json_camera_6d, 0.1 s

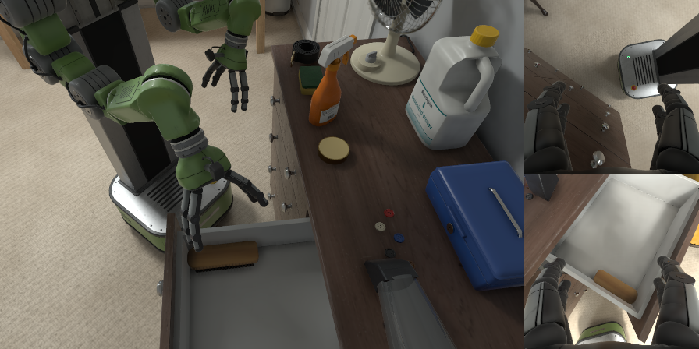R -66 85 647, 35 85 39, -78 50 -38, 126, tips 19 -74 147, 18 74 147, -18 74 146, -18 -74 146. L -113 -235 1004, -27 77 58, -65 -59 49, 126, tips 18 74 147, 18 -74 147, -18 -74 147, -18 74 147. Camera 1505, 0 -60 -80
{"right": {"position": [-0.066, 0.085, 0.647], "rotation": [0.517, 0.166, -0.840, -0.779, 0.498, -0.381], "gripper": 0.126, "thumb": [0.019, -0.074, 0.147], "index": [0.018, 0.074, 0.147], "middle": [-0.018, 0.074, 0.146], "ring": [-0.018, -0.074, 0.146]}, "left": {"position": [-0.113, -0.235, 1.004], "rotation": [-0.716, 0.245, -0.654, -0.646, -0.589, 0.486], "gripper": 0.126, "thumb": [0.018, 0.074, 0.147], "index": [0.018, -0.074, 0.147], "middle": [-0.018, -0.074, 0.147], "ring": [-0.018, 0.074, 0.147]}}

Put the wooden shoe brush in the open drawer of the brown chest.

{"done": true}
